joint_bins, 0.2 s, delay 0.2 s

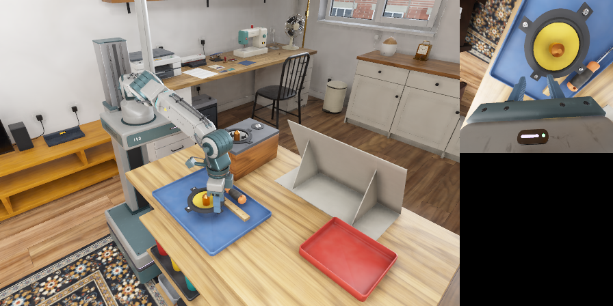R joints 18 70 37 46 -35 72 -32, 758 -35 91, 0 0 -100, -65 76 0, 44. Torso joints 554. Base. Camera 1314 -454 718, -65 54 -53, 64 77 0

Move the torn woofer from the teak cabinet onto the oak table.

129 108 129 147 133 129 141 102 128 128 128 128
